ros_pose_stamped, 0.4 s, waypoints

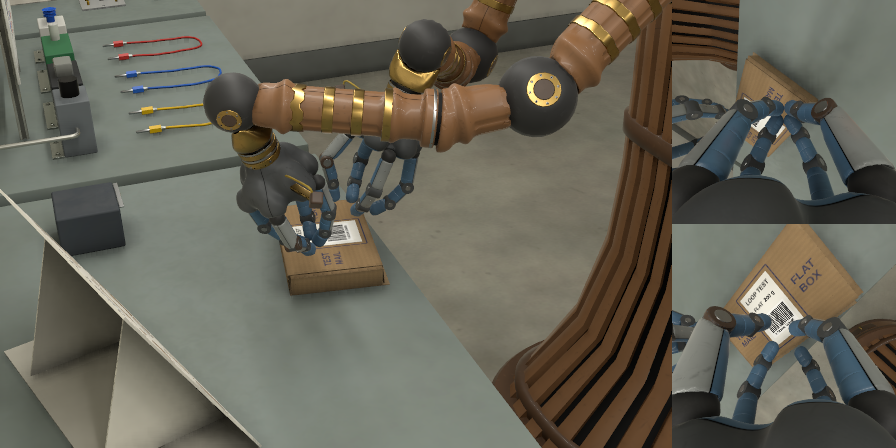R 613 25 97, 41 -7 -91, -90 15 -42, 54, tips 0 -37 179, 22 0 180, 0 37 179, -24 0 180. L 729 129 100, -38 -15 -91, 38 87 -30, 9, tips 0 15 180, 14 0 179, 0 -14 179, -13 0 179. Base. Camera 1084 1423 847, -26 -84 -47, -95 32 -4
right_pose: {position: {x: 0.6127, y: 0.0245, z: 0.0974}, orientation: {x: -0.631, y: 0.746, z: -0.164, w: 0.135}}
right_gripper: {position: 0.0544}
right_thumb: {thumb_x: 0.0000, thumb_y: -0.0371, thumb_z: 0.1786}
right_index: {index_x: 0.0225, index_y: 0.0002, index_z: 0.1797}
right_middle: {middle_x: 0.0000, middle_y: 0.0368, middle_z: 0.1789}
right_ring: {ring_x: -0.0242, ring_y: -0.0001, ring_z: 0.1802}
left_pose: {position: {x: 0.7290, y: 0.1290, z: 0.1003}, orientation: {x: -0.222, y: -0.953, z: 0.118, w: 0.170}}
left_gripper: {position: 0.0092}
left_thumb: {thumb_x: 0.0000, thumb_y: 0.0146, thumb_z: 0.1796}
left_index: {index_x: 0.0138, index_y: -0.0001, index_z: 0.1792}
left_middle: {middle_x: 0.0001, middle_y: -0.0143, middle_z: 0.1788}
left_ring: {ring_x: -0.0134, ring_y: -0.0001, ring_z: 0.1789}
base: {forward: 0.0000, left: 0.0000, turn_left: 0.000}

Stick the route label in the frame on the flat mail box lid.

right_pose: {position: {x: 0.6467, y: 0.0220, z: 0.0979}, orientation: {x: -0.646, y: 0.758, z: -0.064, w: 0.052}}
right_gripper: {position: 0.0547}
right_thumb: {thumb_x: 0.0000, thumb_y: -0.0372, thumb_z: 0.1794}
right_index: {index_x: 0.0202, index_y: 0.0002, index_z: 0.1786}
right_middle: {middle_x: 0.0000, middle_y: 0.0368, middle_z: 0.1787}
right_ring: {ring_x: -0.0206, ring_y: 0.0000, ring_z: 0.1794}
left_pose: {position: {x: 0.7134, y: 0.2147, z: 0.1481}, orientation: {x: -0.136, y: -0.977, z: 0.142, w: 0.076}}
left_gripper: {position: 0.0081}
left_thumb: {thumb_x: 0.0000, thumb_y: 0.0136, thumb_z: 0.1786}
left_index: {index_x: 0.0135, index_y: 0.0004, index_z: 0.1791}
left_middle: {middle_x: 0.0000, middle_y: -0.0139, middle_z: 0.1787}
left_ring: {ring_x: -0.0133, ring_y: -0.0001, ring_z: 0.1789}
